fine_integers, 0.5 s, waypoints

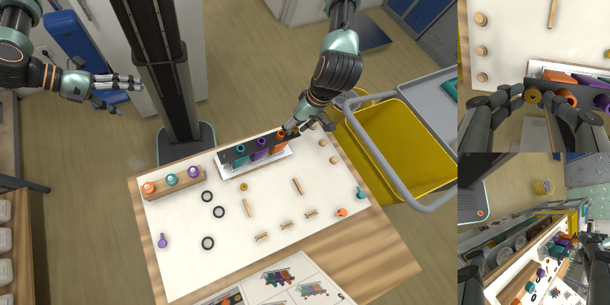R 188 -76 196, -3 76 -65, 1 65 76, 126, tips 0 -75 146, 12 74 147, -12 74 147. L 324 406 148, -1 0 -100, 31 -95 0, 27, tips 0 22 146, 12 -22 147, -12 -22 147. Base. Camera 590 126 692, -37 11 -92, 17 98 5
18771,-7578,19586,79,-28254,-12936,12610,0,-7494,14556,1151,7371,14671,-1152,7372,14670,32383,40630,14804,30996,4936,-103,2685,0,2231,14566,1152,-2164,14665,-1151,-2164,14674,0,0,0

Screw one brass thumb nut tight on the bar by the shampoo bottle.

18766,-7582,19583,79,-28251,-12939,12610,0,-7487,14560,1152,7360,14675,-1151,7360,14675,32306,40552,14826,31068,4677,2,1594,0,1610,14565,1152,-1557,14667,-1152,-1557,14675,-5,-8,1
